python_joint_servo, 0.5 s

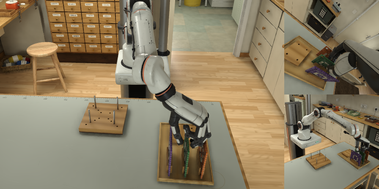R joints -4 47 55 15 82 -118, 776 188 123, 12 0 -99, 8 100 1, 21, tips 21 45 176, 34 88 178, 9 87 178, -14 57 94, -30 56 85. Torso joints 455. Base. Camera 1461 37 772, -83 0 -56, 0 100 1
arm.servo_j([-0.077, 0.827, 0.963, 0.268, 1.426, -2.060])
arm.gripper.move(0.021)
arm.move_thumb(0.021, 0.045, 0.176)
arm.move_index(0.034, 0.088, 0.178)
arm.move_middle(0.009, 0.087, 0.178)
arm.move_ring(-0.014, 0.057, 0.094)
arm.move_little(-0.030, 0.056, 0.085)
torso.move(0.455)
base.move(0.000, 0.000, 0.000)

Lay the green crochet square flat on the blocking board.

arm.servo_j([-0.079, 0.828, 0.959, 0.261, 1.427, -2.057])
arm.gripper.move(0.004)
arm.move_thumb(0.021, 0.053, 0.176)
arm.move_index(0.034, 0.077, 0.178)
arm.move_middle(0.009, 0.078, 0.178)
